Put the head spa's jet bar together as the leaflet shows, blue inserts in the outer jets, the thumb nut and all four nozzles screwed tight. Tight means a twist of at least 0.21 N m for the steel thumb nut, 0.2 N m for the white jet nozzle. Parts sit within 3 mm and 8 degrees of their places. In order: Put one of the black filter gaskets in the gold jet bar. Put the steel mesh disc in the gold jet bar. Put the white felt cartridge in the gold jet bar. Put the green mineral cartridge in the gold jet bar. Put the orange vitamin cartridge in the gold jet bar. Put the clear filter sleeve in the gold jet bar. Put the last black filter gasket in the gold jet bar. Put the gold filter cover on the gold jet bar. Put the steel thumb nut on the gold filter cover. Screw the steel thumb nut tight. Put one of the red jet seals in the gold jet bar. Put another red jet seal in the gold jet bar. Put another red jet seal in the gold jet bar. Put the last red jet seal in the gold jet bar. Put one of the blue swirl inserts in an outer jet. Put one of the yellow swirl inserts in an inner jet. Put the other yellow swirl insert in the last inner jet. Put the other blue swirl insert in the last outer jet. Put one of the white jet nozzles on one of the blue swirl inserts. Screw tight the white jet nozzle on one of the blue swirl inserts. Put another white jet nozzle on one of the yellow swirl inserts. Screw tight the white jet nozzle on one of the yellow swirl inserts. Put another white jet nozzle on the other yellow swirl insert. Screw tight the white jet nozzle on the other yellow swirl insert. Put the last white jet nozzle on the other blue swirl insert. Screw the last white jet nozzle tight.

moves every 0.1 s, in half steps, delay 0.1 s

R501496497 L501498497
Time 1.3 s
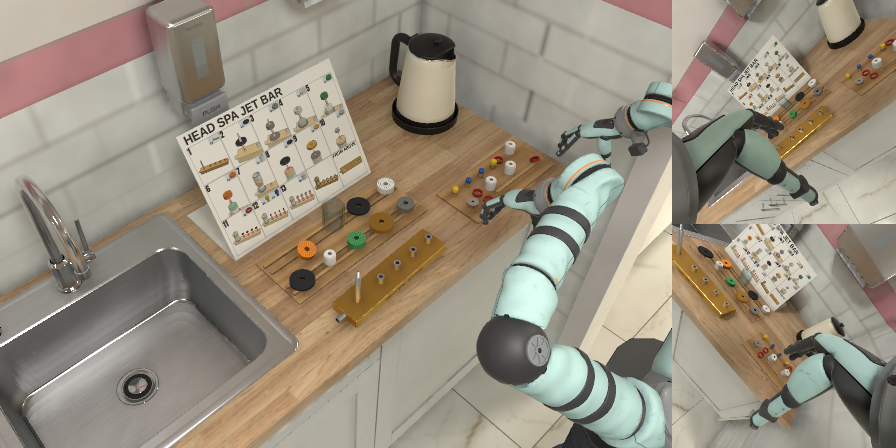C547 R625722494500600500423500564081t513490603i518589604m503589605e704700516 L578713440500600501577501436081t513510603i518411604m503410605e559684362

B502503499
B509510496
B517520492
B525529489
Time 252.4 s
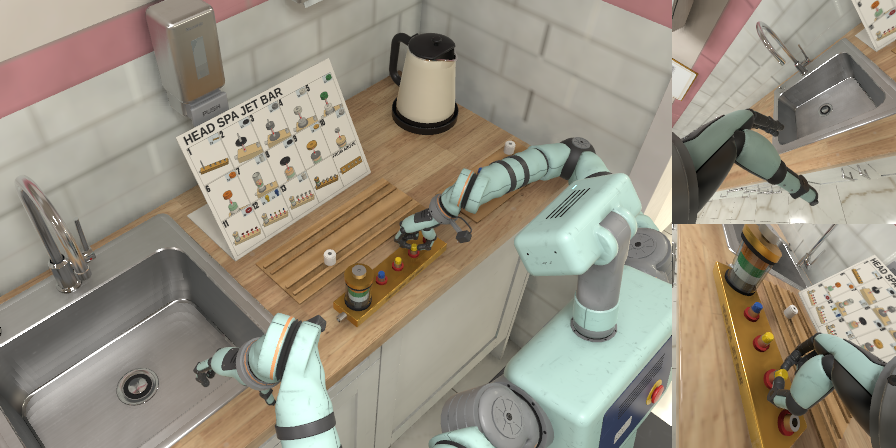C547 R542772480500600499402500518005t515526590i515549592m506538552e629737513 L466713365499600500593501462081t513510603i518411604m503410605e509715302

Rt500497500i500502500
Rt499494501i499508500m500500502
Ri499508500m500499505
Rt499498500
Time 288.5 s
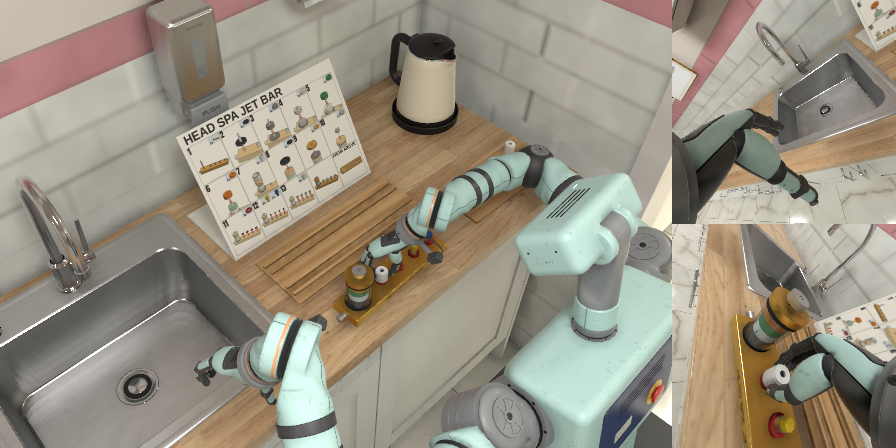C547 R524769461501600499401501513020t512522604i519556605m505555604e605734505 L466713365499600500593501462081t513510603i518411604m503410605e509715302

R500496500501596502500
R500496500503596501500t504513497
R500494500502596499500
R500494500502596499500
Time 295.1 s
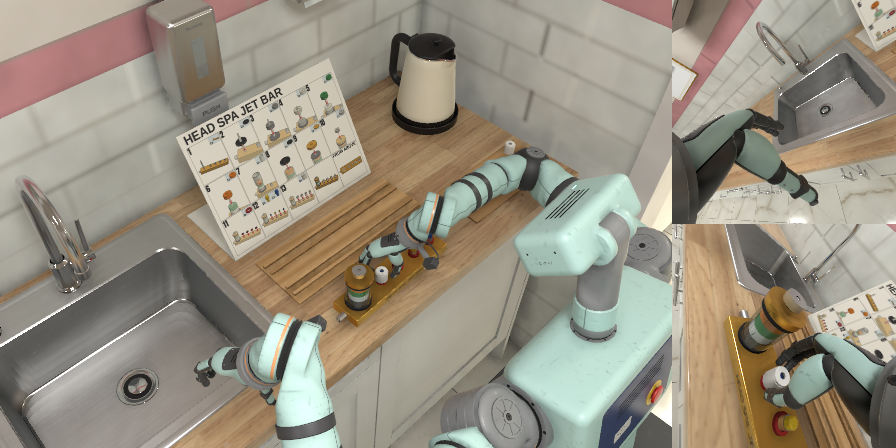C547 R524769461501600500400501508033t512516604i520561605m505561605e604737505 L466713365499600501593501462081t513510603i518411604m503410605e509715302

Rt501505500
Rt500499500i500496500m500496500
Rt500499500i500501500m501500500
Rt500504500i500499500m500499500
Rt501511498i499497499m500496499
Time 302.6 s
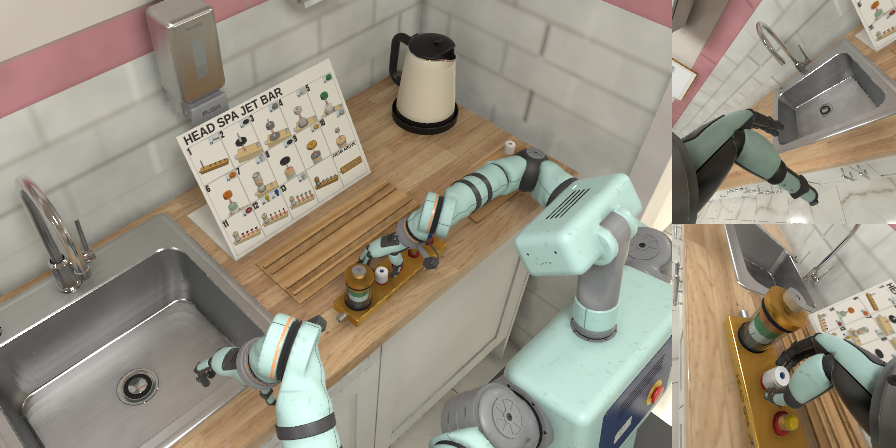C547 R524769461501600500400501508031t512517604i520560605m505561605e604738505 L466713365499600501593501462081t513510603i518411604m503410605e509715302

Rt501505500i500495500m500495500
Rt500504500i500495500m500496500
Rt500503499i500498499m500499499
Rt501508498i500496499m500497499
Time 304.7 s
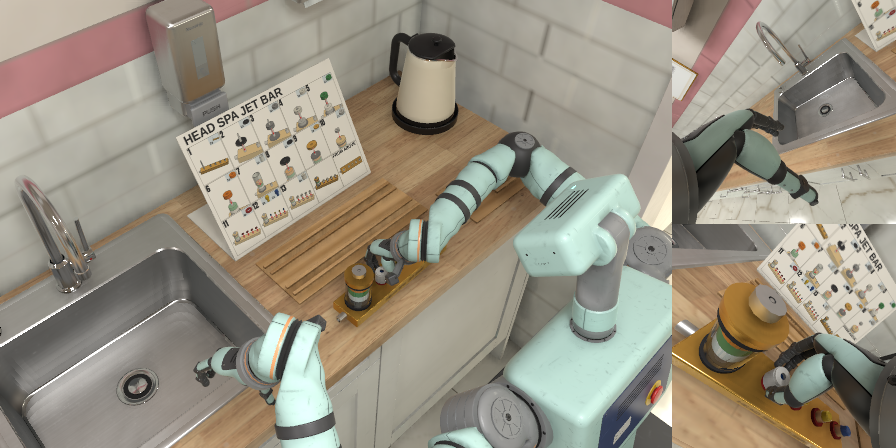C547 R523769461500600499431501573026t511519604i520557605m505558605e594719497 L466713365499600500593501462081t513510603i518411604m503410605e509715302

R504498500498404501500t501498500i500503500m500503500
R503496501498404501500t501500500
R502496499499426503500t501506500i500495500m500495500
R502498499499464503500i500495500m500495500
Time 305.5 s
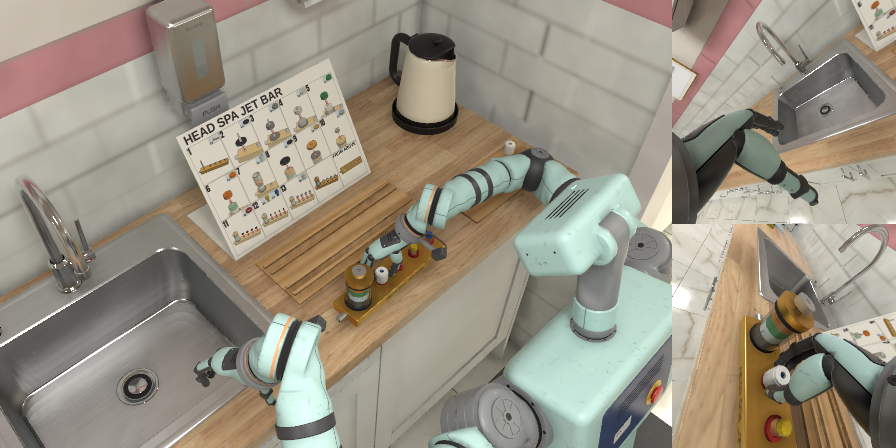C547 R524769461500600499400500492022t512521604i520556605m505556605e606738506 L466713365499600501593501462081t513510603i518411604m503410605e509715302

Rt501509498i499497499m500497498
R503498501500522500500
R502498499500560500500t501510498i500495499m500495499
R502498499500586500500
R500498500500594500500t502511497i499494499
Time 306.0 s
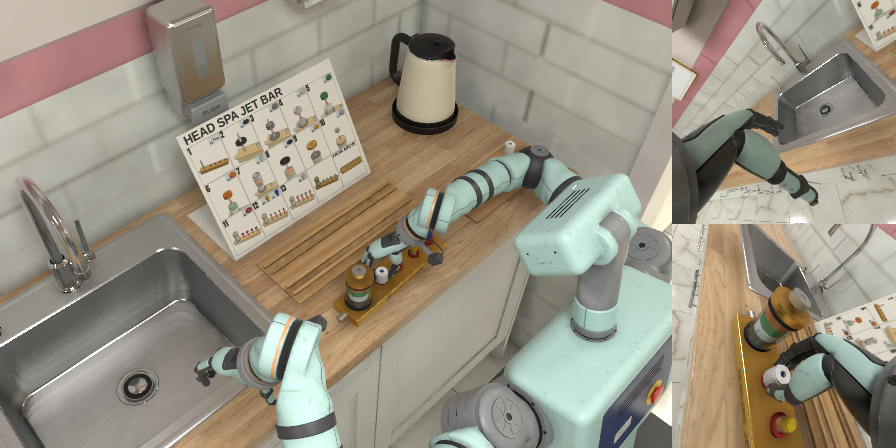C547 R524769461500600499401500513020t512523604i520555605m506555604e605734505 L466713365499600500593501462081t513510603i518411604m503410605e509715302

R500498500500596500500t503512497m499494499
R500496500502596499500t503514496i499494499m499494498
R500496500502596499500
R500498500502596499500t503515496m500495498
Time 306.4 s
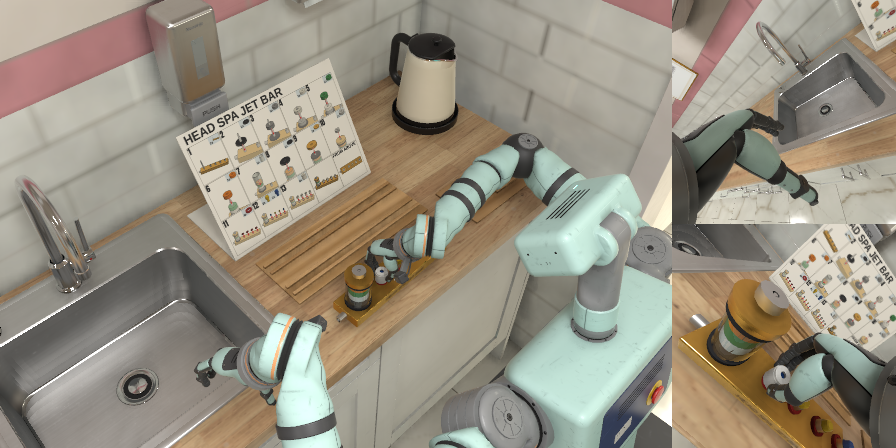C547 R524769461500600499435501576019t511522604i520554605m505554605e593718496 L466713365499600500593501462081t513510603i518411604m503410605e509715302

R500496500502574499500t502508498i500498499m500498499
R500494500503534501500t501500500i500501500m500500501
R501494502500486500500t501499500i500501500m500501500e505516513
R503496501500440500500t502498500i500502500m500501500
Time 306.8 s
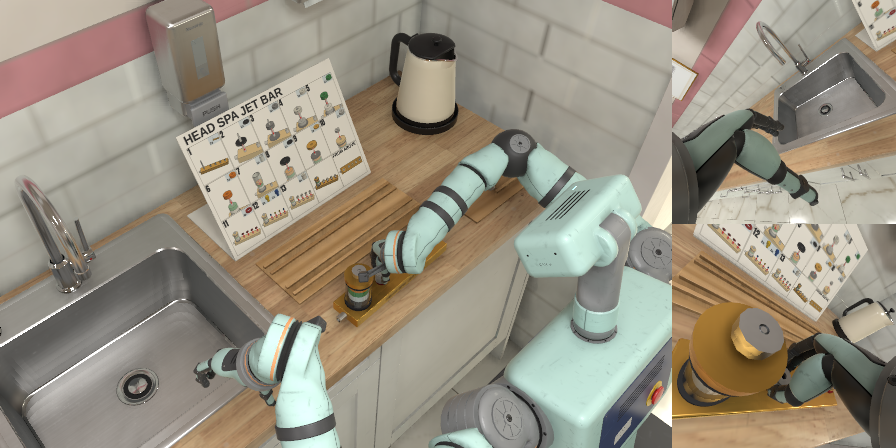C547 R523769461499600500481500598020t510522604i520554605m505555605e585706483 L466713365499600500593501462081t513510603i518411604m503410605e509715302

R504498500500414500500t501499500i500503500m500502499
R504498500498406501500t500498500i500503500m500503500
R504496500498406501500t501496500i500505500m500506500e556594563
R503496498500406500500i500505500
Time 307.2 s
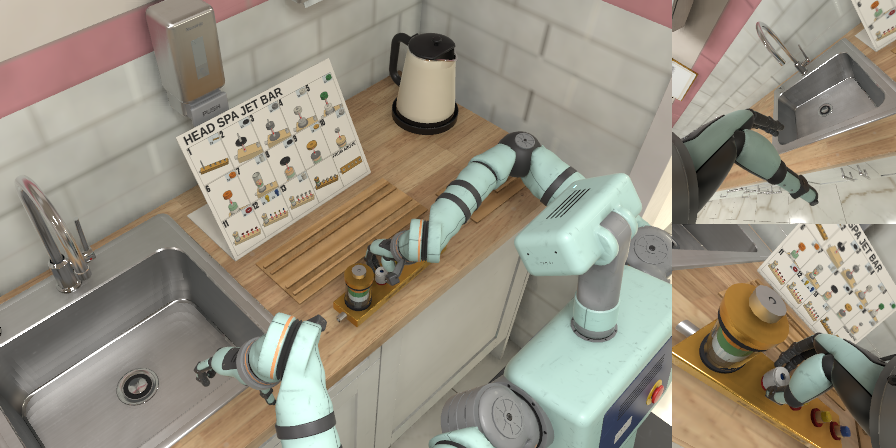C547 R523769461500600499424500566026t511519604i520558605m505558605e597724500 L466713365499600500593501462081t513510603i518411604m503410605e509715302

R503498498500404500500t501498500
R504498500498404501500t501500500m501501500
R503498501498426501500t501506500i500496500m501495500
R503500501499464503500
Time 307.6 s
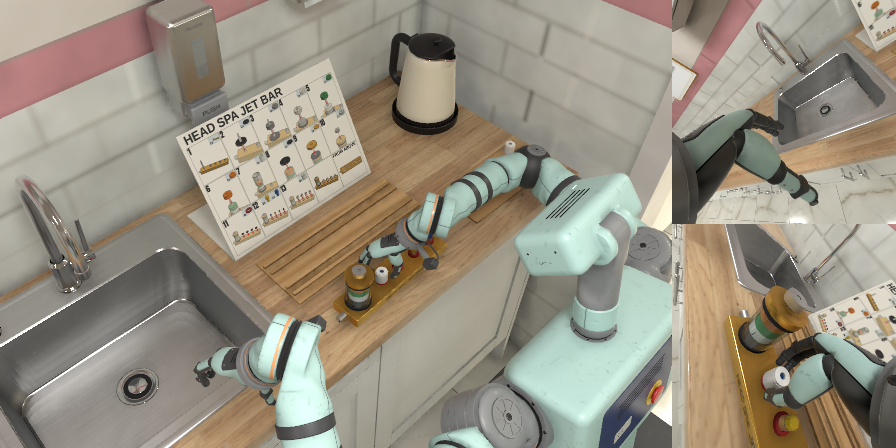C547 R524769461501600500400501508033t512516604i520562605m505562605e605736505 L466713365499600501593501462081t513510603i518411604m503410605e509715302

R502500499498490501500i500496500m500495500
Rt500499500i500496500m500495500
Ri500496500
Rt500504499i500499500m500499499
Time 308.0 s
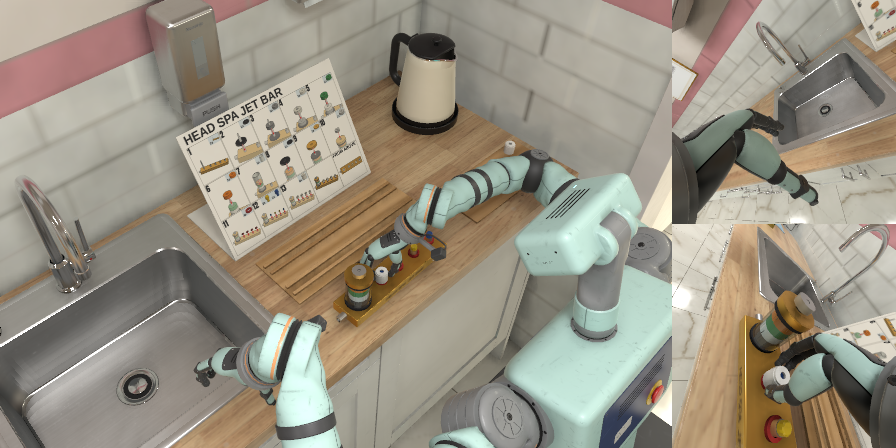C547 R524769461500600499400500492024t513520604i520556605m506555605e606738506 L466713365499600501593501462081t513510603i518411604m503410605e509715302

Rt501509498i499499499m500498498
R503498501500522500500t500507499m500499499
R503498501500560500500t500507499m500498500
R502498499500586500500i500498500m499497499
R500498500500594500500t501508499i500497500m499495499
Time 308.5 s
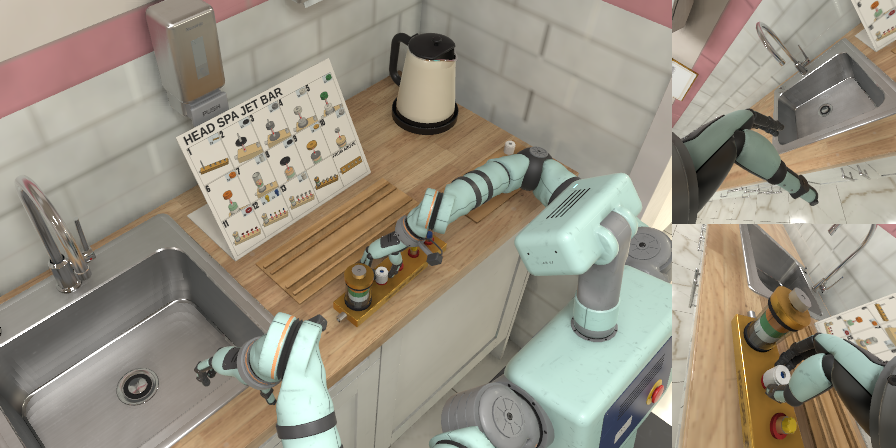C547 R524769461501600499401501514021t512522604i519556604m506555605e604735505 L466713365499600500593501462081t513510603i518411604m503410605e509715302

R500496500502596499500t502509498i500496499
R502496499502596499500t503511497m500495498
R502496499503596501500t503513497i499496499m500494498
R503496501503596501500t503514496e446428425
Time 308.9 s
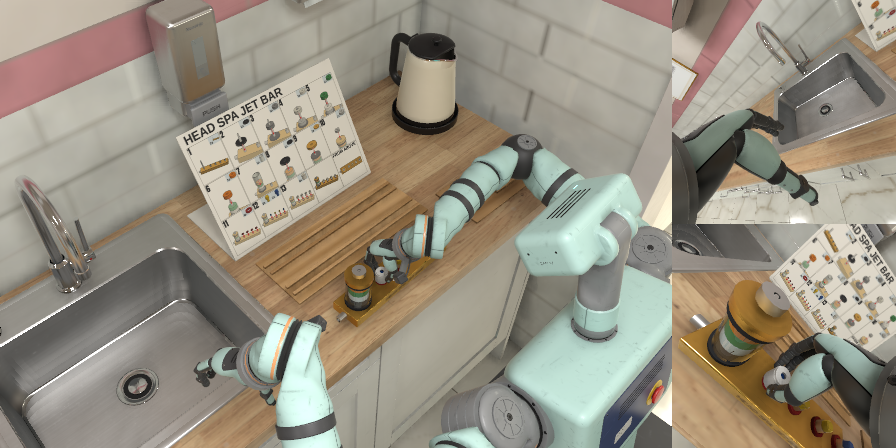C547 R524770461500600499442501582020t512522604i520554604m505555605e590714492 L466713365499600500593501462081t513510603i518411604m503410605e509715302

R503494501502574499500t501507499i500498500m500497499
R503494501500534500500t499500500i501500500m499500500
R503494501500484500500t500499500i500501500m500501500
R504496500499434498500t501498500i500502500m500501500
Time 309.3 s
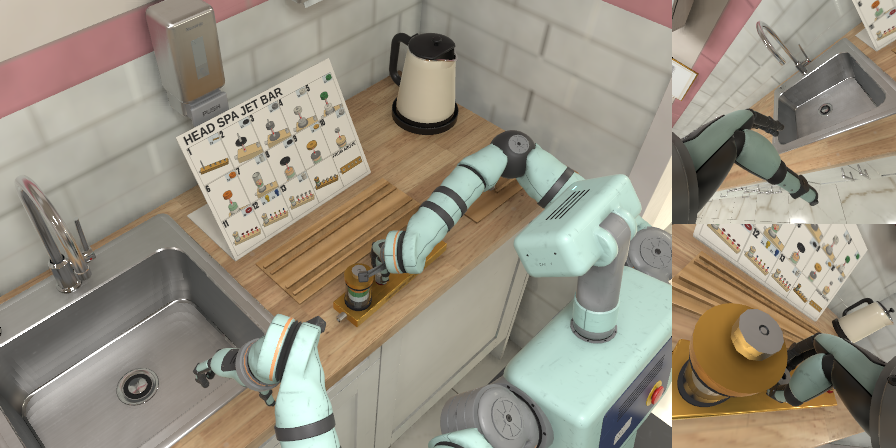C547 R523769461499600500481500598021t511522604i520554605m505555605e585707484 L466713365499600501593501462081t513510603i518411604m503410605e509715302

R503496498500404500500t500498500i500503500m500502500e548588576
R504498500498394501500t500497500i500503500m500503500
R504498500498394501500i500503500m500504500
R504498500500394500500t500498500m500504500
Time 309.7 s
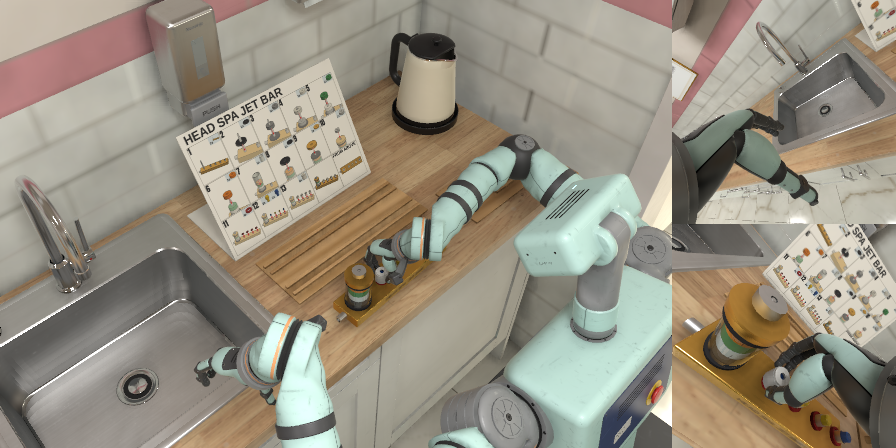C547 R524769461500600499426501568026t512519604i520557605m505558605e595723498 L466713365499600500593501462081t513510603i518411604m503410605e509715302

R503498501501418502500t501506500i500497501m501495500
R502500499499460503500t501506500m501495500
Rt501506500i500496500m500495500
Rt501502500i500499500m500500499
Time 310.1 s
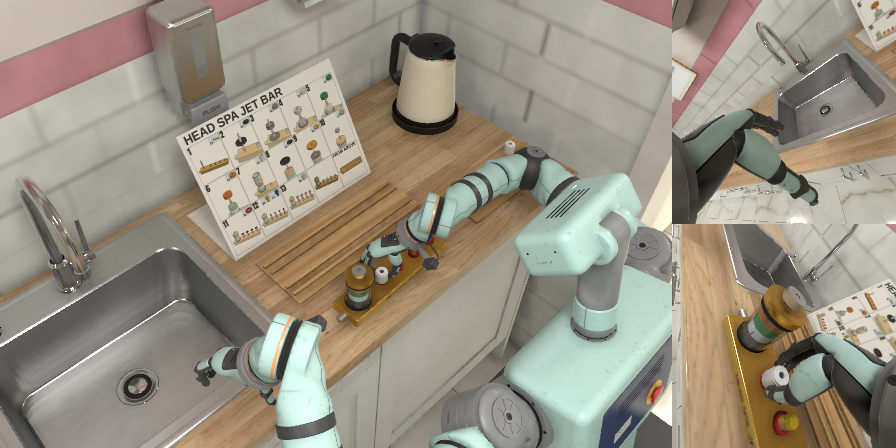C547 R524769461500600500401500516022t512521605i520556606m506556605e604736505 L466713365499600500593501462081t513510603i518411604m503410605e509715302

Rt501506499i500498499m500498499
Rt501511497i499496498m500496498
Rt502513496i499495498m500495498
R503498501500518500500t502514496i499494498m499494498
R503498501500554500500t502515496i499493498
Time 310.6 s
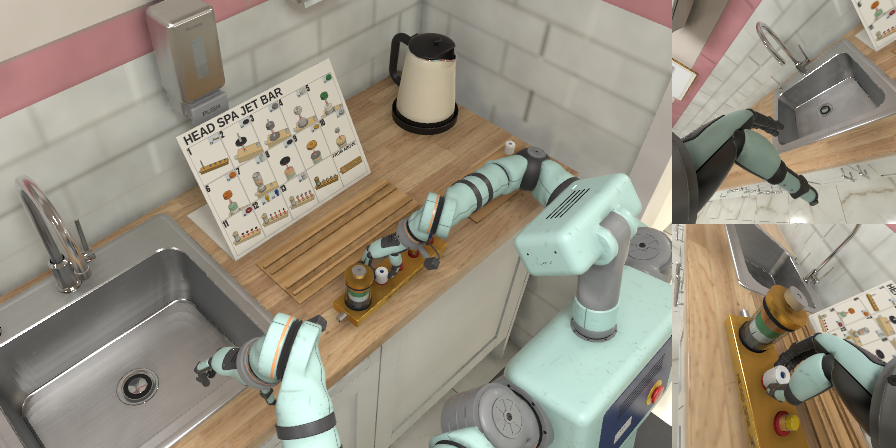C547 R524769461500600499402500518020t512523604i520555605m506555604e604736505 L466713365499600500593501462081t513510603i518411604m503410605e509715302

R500498500500578500500t502514496
R500496500500586500500
R500496500500588500500i499493499
R502498499503586501500
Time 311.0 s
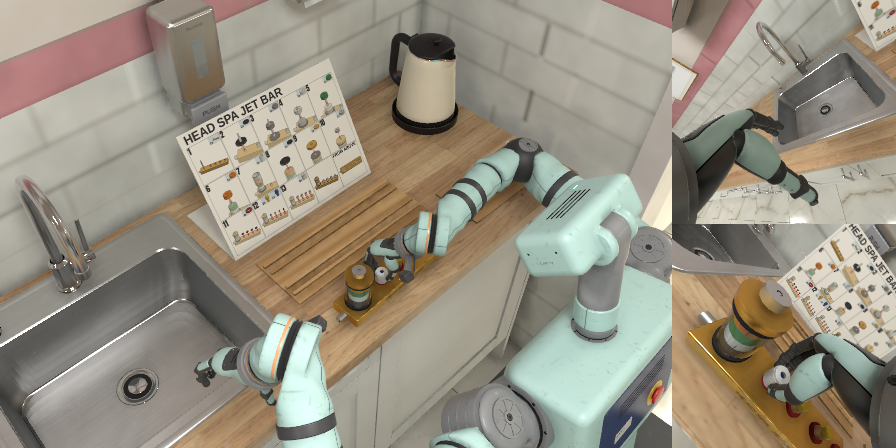C547 R524769461500600499428501569019t511523604i520555605m505554604e596725499 L466713365499600500593501462081t513510603i518411604m503410605e509715302

R503496501503566501500t502507498i500497499m500497499
R503496501500532500500t501500500i500500499m501500500
R503498501500484500500t501499500i500501500m500501500e504524511
R502500499500432500500t501499500i500502500m500502500
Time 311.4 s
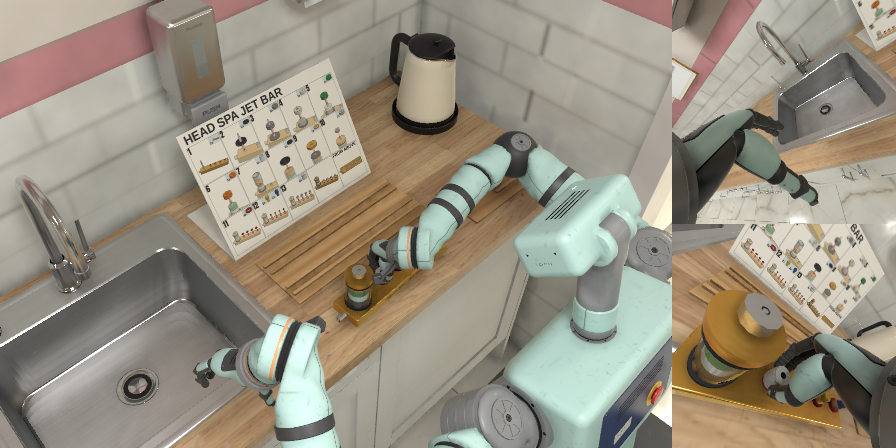C547 R524769461499600500453500588021t510521604i520555605m505555605e590715492 L466713365499600501593501462081t513510603i518411604m503410605e509715302

R502502499500402500500t501498500i500503500m500502500
R504502500500394500500t500498500i500503500m500503500
R504500500500392500500t500496500i500503500m500503500
R503500501498392501500t500497500
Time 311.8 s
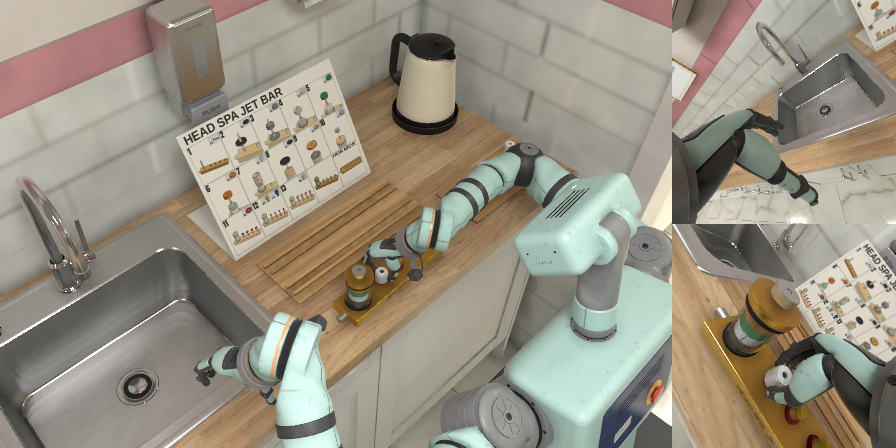C547 R524770461501600499408501540026t511519604i520558605m505558605e598730501 L466713365499600500593501462081t513510603i518411604m503410605e509715302

R501500502499416503500t502505500i500496500m501496500
R501498502499460503500t502505500i500497500m501496500
Rt501505500i500496500
R502498499498498501500t500499500i500496500m500496500
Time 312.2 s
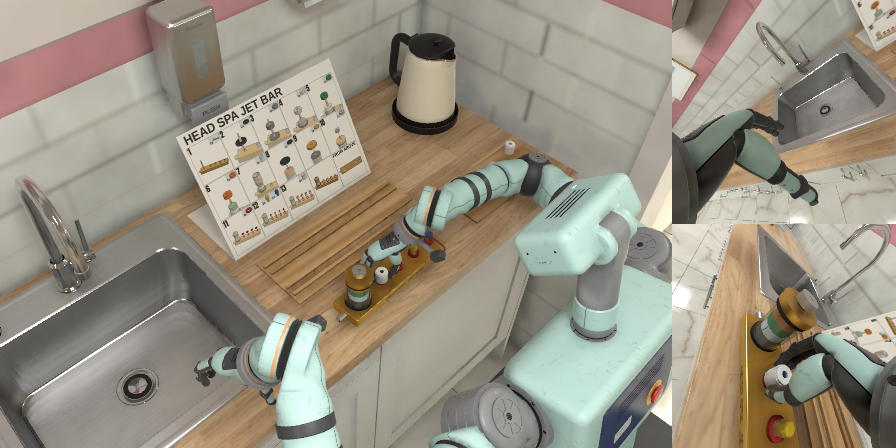C547 R524770461501600500400501492023t512521604i520556605m506556605e606741505 L466713365499600500593501462081t513510603i518411604m503410605e509715302

hold
R503498501t501501500i500501500m500501500
Rt501508499i499500500m500499500
R503496501500520500500t502516496i499496499m499496498
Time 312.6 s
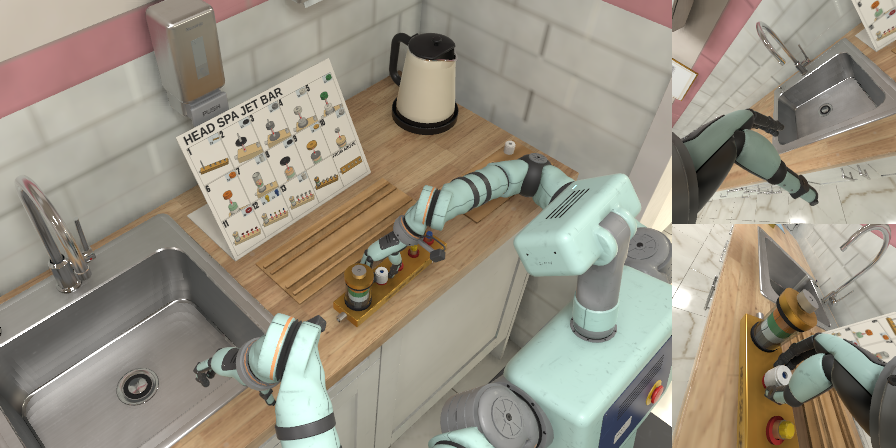C547 R523771461500600499400500492023t512520604i520555605m506555605e606741506 L466713365499600500593501462081t513510603i518411604m503410605e509715302

R503496501500552500500t502522493i499490497m499491496e482478492
R502496499501556502500t502523492i499489496m499489495
R502496499501530502500t503523492i498488496m500489496
Rt505523492
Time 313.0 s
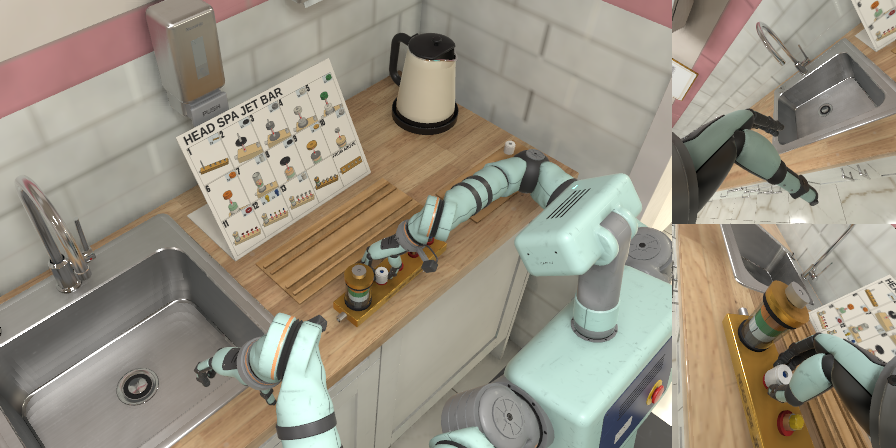C547 R524771461500600499402500522018t509523604i521554605m505554604e603737504 L466713365499600500593501462081t513510603i518411604m503410605e509715302

Rt507523492m500490496
Rt507520493i498491497m499491496
R502496499500518500500t506517495i498493498m499493497
R502496499500552500500t506519494i498491497m499492497
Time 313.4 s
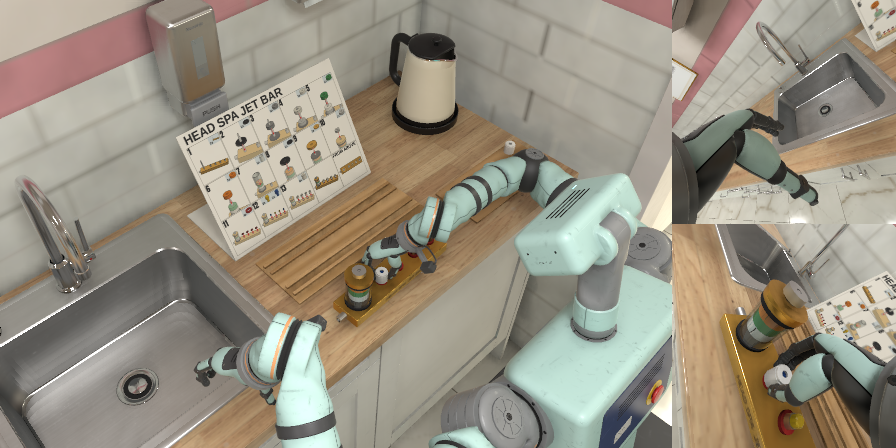C547 R524771461500600499404500529018t510523604i520554605m505553604e602735504 L466713365499600500593501462081t513510603i518411604m503410605e509715302

R502496499500556500500t506521493i498490497m500492497
R502496499502530499500t506524492i498488496m500491496
Rt508523492
hold
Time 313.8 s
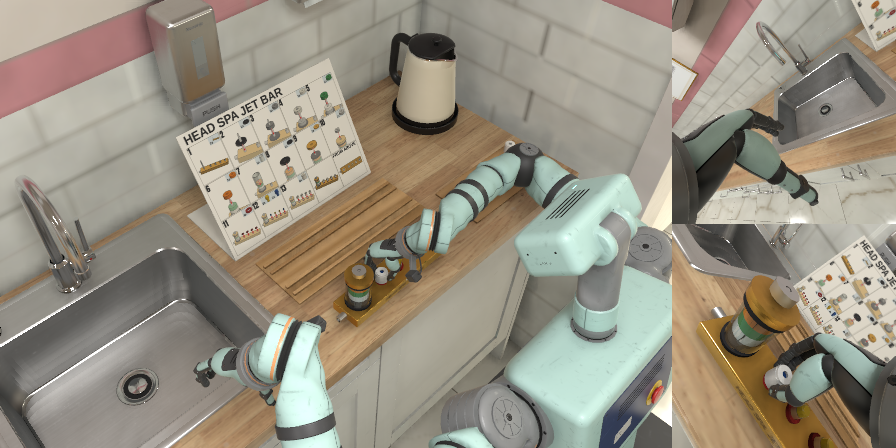C547 R524771461500600500415500552017t509523604i520553605m505553604e598730501 L466713365499600500593501462081t513510603i518411604m503410605e509715302

hold
R500496500500518500500
R500494500500536500500
R502494499500540500500t510524491
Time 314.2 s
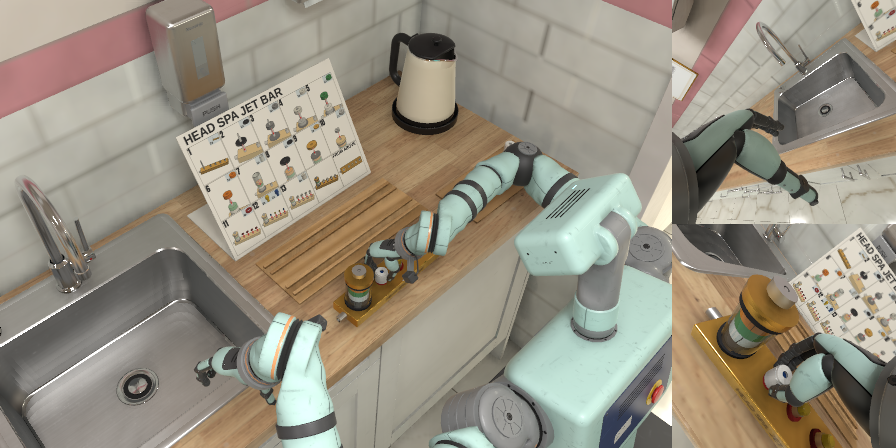C547 R524771461500600499422500563017t508523604i520553605m505553604e596726499 L466713365499600500593502462081t513510603i518411604m503410605e509715302

R502494499501538502500
R502494499501524502500
R502494499500510500500
Rt513524491
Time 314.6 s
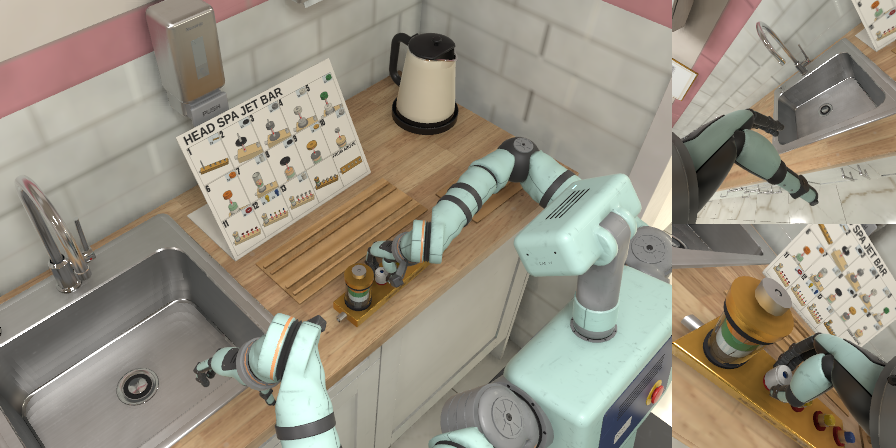C547 R524771461500600500435500576017t507523604i520552605m505553604e593722496 L466713365499600500593501462081t513510603i518411604m503410605e509715302

hold
R502494499500502500500
R502494499500514500500
R500494500500526500500t514524491
R500496500500530500500
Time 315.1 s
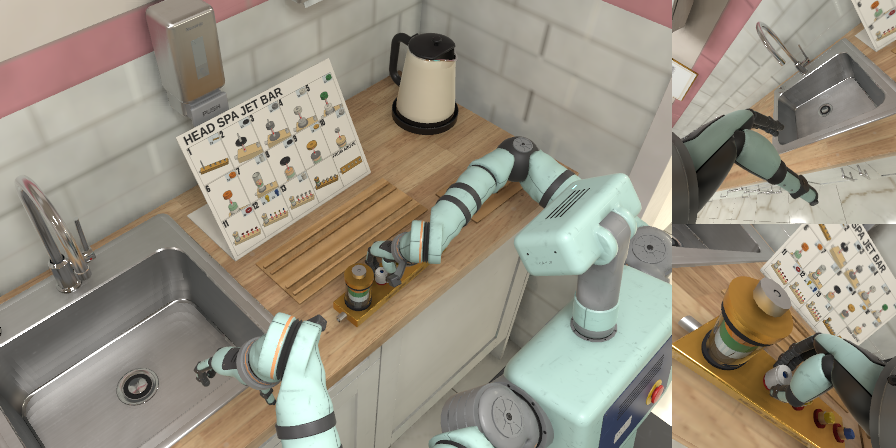C547 R524771461500600499438500578017t507524604i520553605m505553604e592720495 L466713365499600500593501462081t513510603i518411604m503410605e509715302

R500496500501530502500e480482477
R500496500501520502500t516524491m499490496
R500496500500508500500
hold
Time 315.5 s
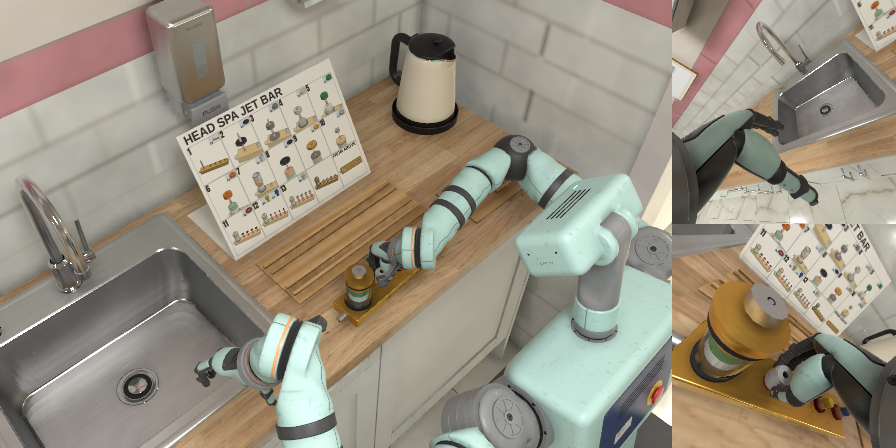C547 R524771461499600500453500588017t507524604i520552605m505553604e589716492 L466713365499600500593501462081t513510603i518411604m503410605e509715302

Rt518524491m500490496
R500496500500504500500
R500496500500514500500
R500496500500522500500
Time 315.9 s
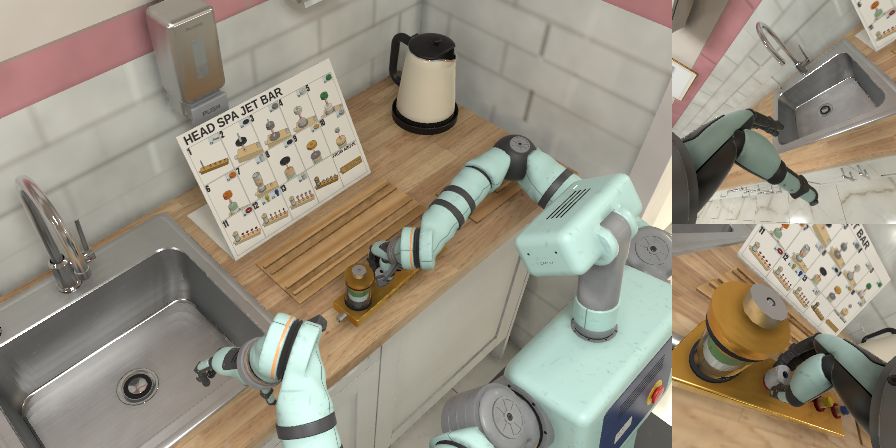C547 R524771461500600500454500589017t507523604i520552605m505553604e589716491 L466713365499600500593501462081t513510603i518411604m503410605e509715302

R500496500500516500500
hold
hold
Rt512519494i498492497m500493497
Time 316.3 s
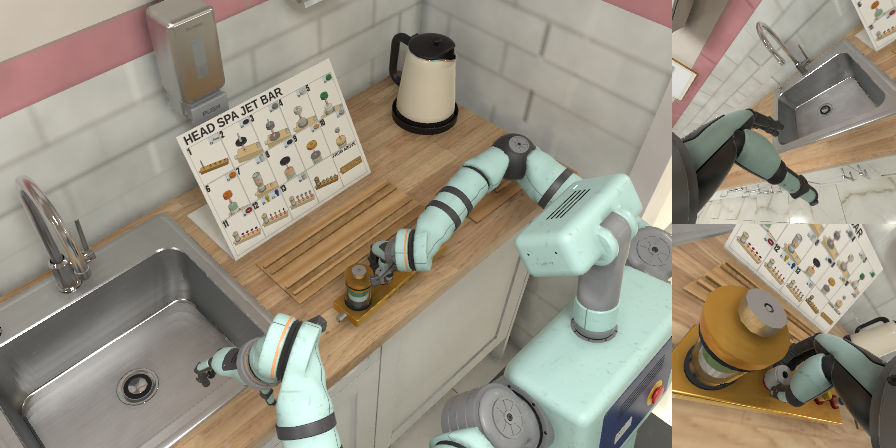C547 R524771461500600500463500593017t507523604i520552605m505553604e587714489 L466713365499600500593501462081t513510603i518411604m503410605e509715302

R500494500t505506499i499497499m500497499
Rt500499500i500501500m500501500
R502496499t501499500m500501500
Rt502499500i500502500m500502500
R503496498t502498500i500503500m500503500
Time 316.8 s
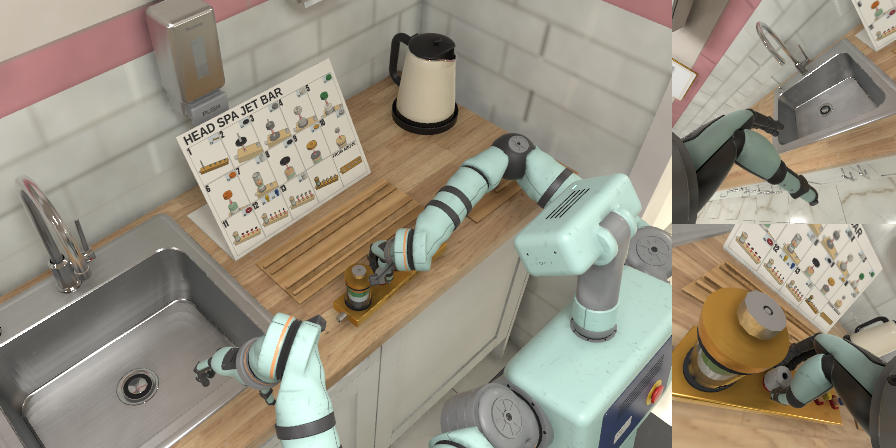C547 R523770462500600500463500593020t505521604i520553605m505554605e587713489 L466713365499600500593501462081t513510603i518411604m503410605e509715302

Rt503495500i500506500m500506500
Rt505492500i500508500m500508500
Rt505495501i500507501
Rt504498501
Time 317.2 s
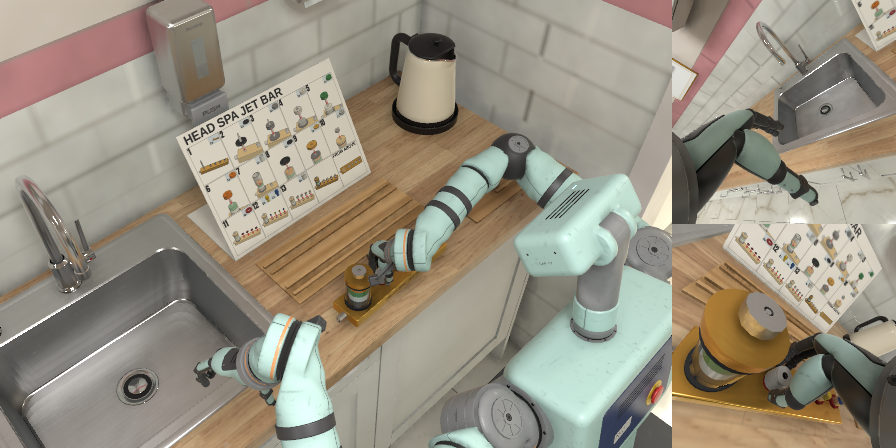C547 R523770461500600500463500593030t508517604i520559605m505560605e587713489 L466713365499600500593501462081t513510603i518411604m503410605e509715302

R504494500
R503474498i500501500
R504454500t501501500
R516450512
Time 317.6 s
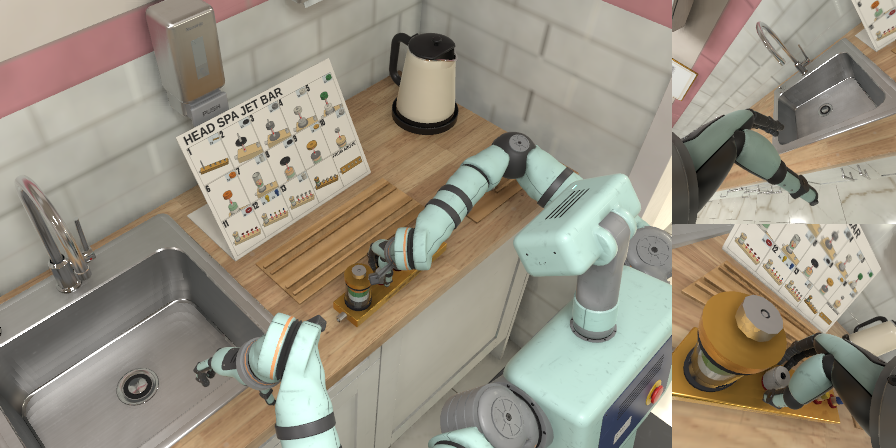C547 R524768461500600500463500593036t512514605i520563606m505564605e588711489 L466713365499600500593501462081t513510603i518411604m503410605e509715302

R527454528t501499500i500501500m500501501e531482522
R545466551500502500500e550490541
R560478570500502500500t500498500i500502500m500502500e570498555
R567480575e577506555
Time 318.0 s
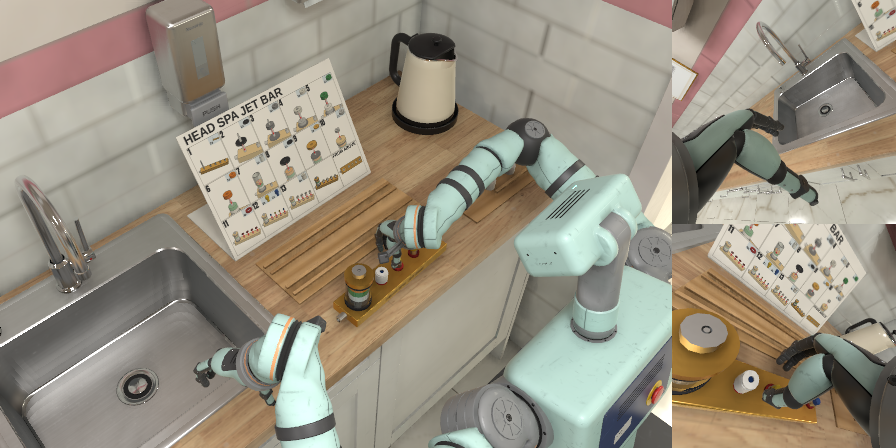C547 R531759470499600500464500593038t513514605i520564605m505565606e600706497 L466713365499600501593501462081t513510603i518411604m503410605e509715302

R569480574t500498500i500502500m500502500
R568482572
R569486569m500501500
R572494572
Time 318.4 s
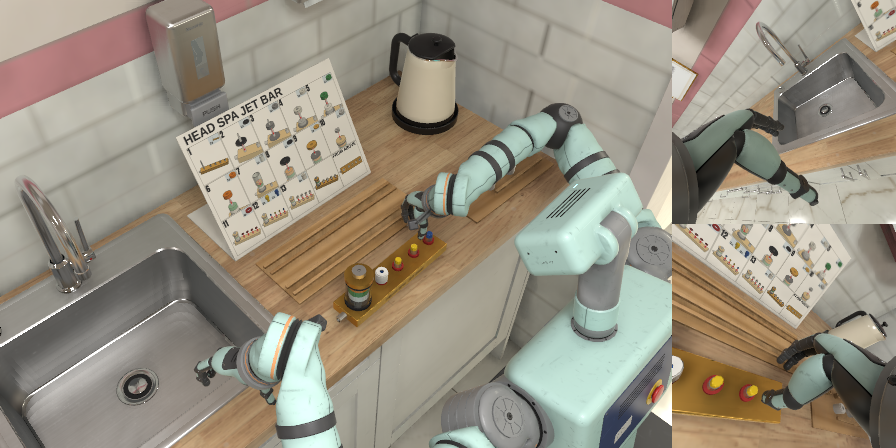C547 R545755486499600500464500593041t513512605i520566605m505566605e619707507 L466713365499600500593501462081t513510603i518411604m503410605e509715302

R576498574500502500500
R576502574e597530521
R574506571
R572510572501502497500
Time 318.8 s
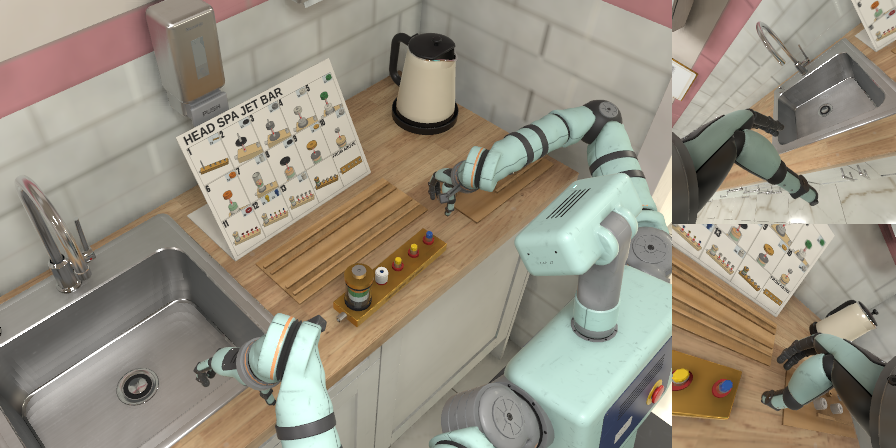C547 R560755500498600500465500594042t513512605i520566605m505567605e636711511 L466713365499600501593501462081t513510603i518411604m503410605e509715302

R571512573
R569514574
R568516572500502500500
R566520573
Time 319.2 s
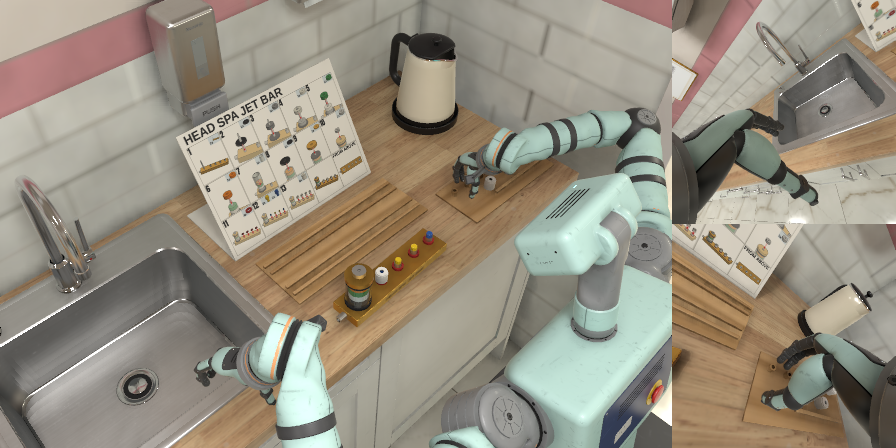C547 R575758516499600500465500594042t513512605i520566605m505567605e657716511 L466713365499600501593501462081t513510603i518411604m503410605e509715302

R564522572
R559522563
R550518552
R534518531
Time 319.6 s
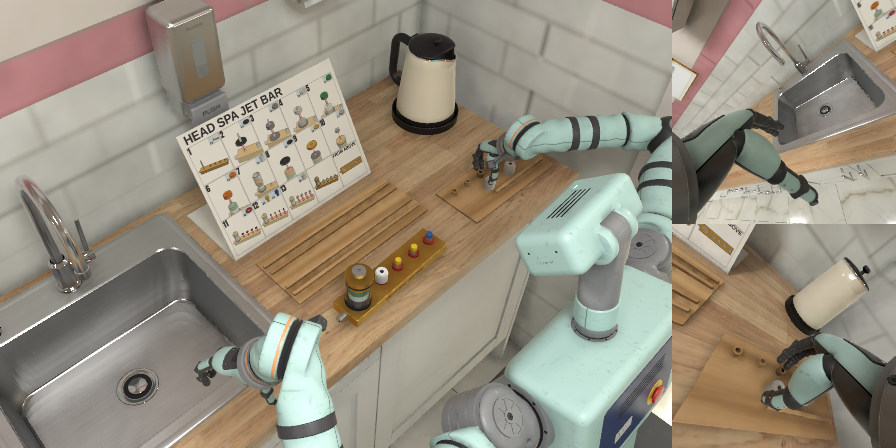C547 R589764532499600499466500594042t513512605i520566605m505567605e672717506 L466713365499600500593501462081t513510603i518411604m503410605e509715302

R520516514
R509508504
R503500501
hold
